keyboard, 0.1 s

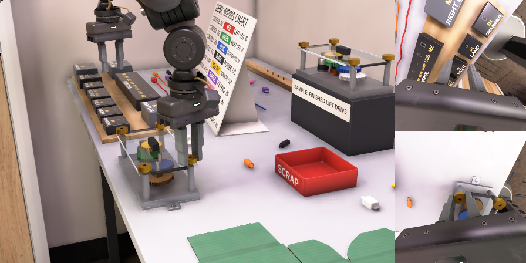R -27 384 905, 0 100 0, -74 0 -67, 24. L -240 318 1390, 0 100 0, -81 0 -59, 35. Base. Camera 1272, -1 35 94, 100 3 0

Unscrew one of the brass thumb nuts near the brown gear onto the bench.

R> q3 x4
